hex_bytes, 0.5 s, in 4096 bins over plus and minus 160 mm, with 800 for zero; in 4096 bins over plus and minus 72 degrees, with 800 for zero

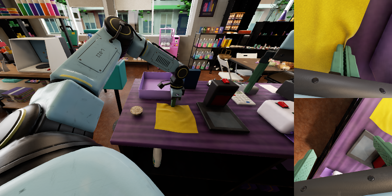R 297 129 179, 0 100 0, -65 0 76, 110. L 153 385 469, 0 100 0, 11 0 99, 2. Camera 398, 0 58 81, 100 0 0

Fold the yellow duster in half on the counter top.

80080080080080080000080A7616EB800800800FFF
